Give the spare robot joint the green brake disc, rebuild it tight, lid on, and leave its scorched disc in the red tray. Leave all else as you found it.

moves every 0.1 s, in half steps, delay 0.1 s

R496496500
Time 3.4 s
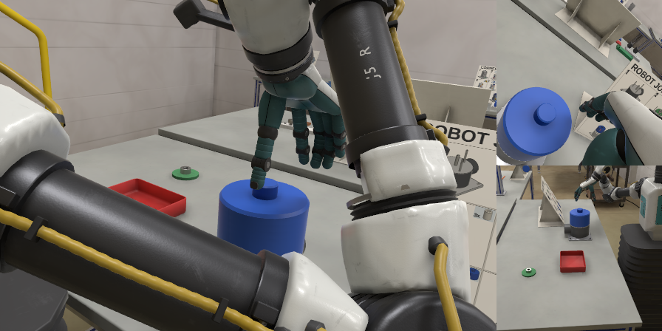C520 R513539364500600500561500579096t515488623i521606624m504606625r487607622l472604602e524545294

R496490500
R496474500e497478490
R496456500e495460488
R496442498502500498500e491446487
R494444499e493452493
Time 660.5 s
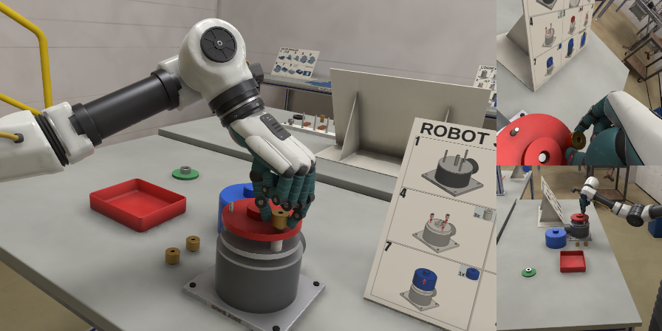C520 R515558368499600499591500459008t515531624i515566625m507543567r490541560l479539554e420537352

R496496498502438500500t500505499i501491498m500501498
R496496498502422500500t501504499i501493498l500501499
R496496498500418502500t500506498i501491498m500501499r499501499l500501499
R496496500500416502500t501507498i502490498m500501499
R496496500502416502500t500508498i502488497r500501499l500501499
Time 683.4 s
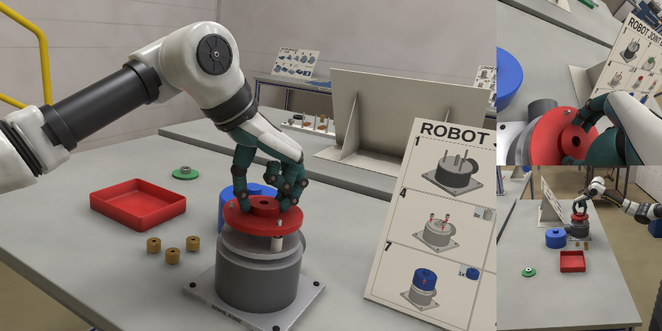C520 R510558379499600499594501533039t515520624i524574625m506573625r490543556l478542551e419538336

hold
hold
hold
Rt502526493i498486497m500487496
Rt502528492
Rt502529492i498485497m500486496
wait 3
R496490498
R496488498
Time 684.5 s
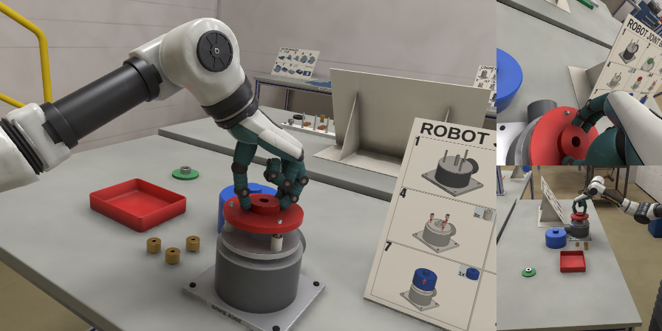C520 R510557379499600499594501533038t515520624i524573625m506573625r490543556l478542551e419538337

R496484498
R496484498
R496482498
R496482500
R496480500
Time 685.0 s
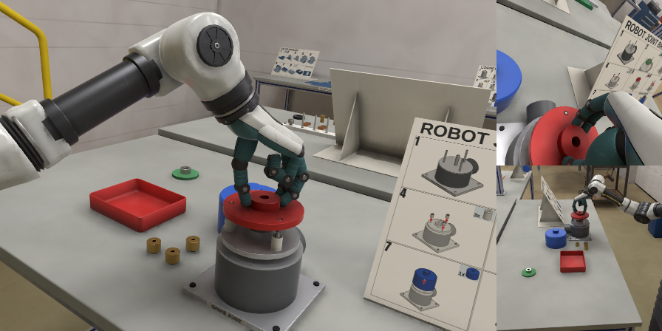C520 R510556379499600499594501533038t515520624i524574625m506573625r490543556l478542551e420537336

R496480500
R496480498
R496480498
R496480498
R496480498
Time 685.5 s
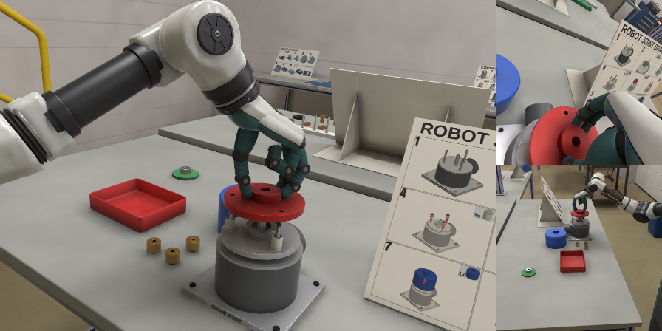C520 R510553379499600499594501533038t515520624i524574625m506573625r490543556l478542551e420536337

hold
hold
R496492500
hold
hold
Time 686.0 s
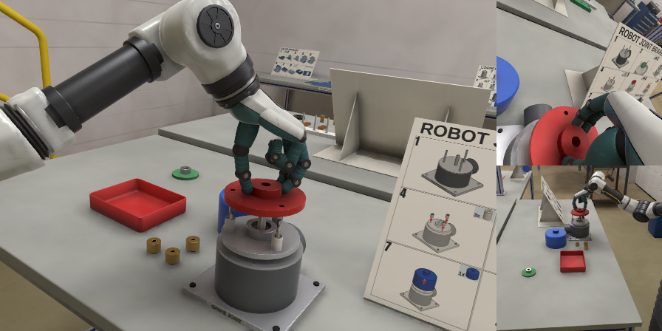C520 R510551379499600499594501533038t515520624i524574625m506573625r490543556l478542551e421535338

hold
R486492518
R476492537
R469492551
R469492553
